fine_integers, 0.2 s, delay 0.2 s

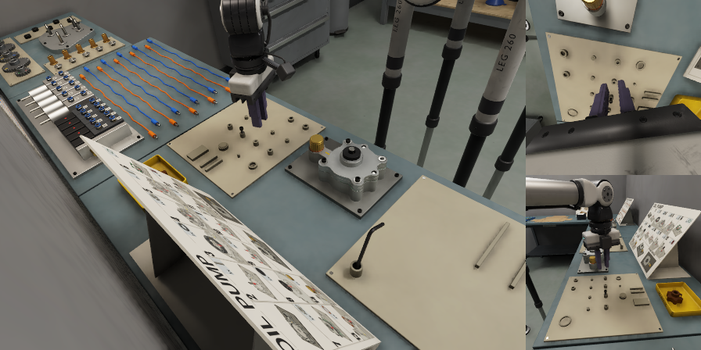R 664 -36 87, 0 0 -100, 83 56 0, 18. Base. Camera 923 521 527, -28 -65 -71, -85 51 -13
66358,-3595,8746,-14733,-27733,13,1776,0,0,0

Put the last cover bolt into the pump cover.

67318,-6932,8331,-10802,-29472,-2,1776,0,0,0
